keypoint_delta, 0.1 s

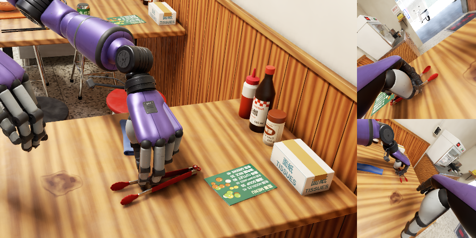R -381 640 958, 0 100 0, 91 0 -40, 168, tips 26 -18 216, 37 182 218, 7 183 219, -22 184 213, -49 181 180. L -28 828 1017, 5 99 -11, -43 12 90, 0, tips 26 -70 217, 41 -94 219, 12 -95 219, -17 -72 100, -38 -72 90. Camera 856, 4 53 85, 100 -8 0

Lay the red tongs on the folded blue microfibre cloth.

R500500500 L500479502498500503502499495t503472489i497512495m499513493r500498499l501500499
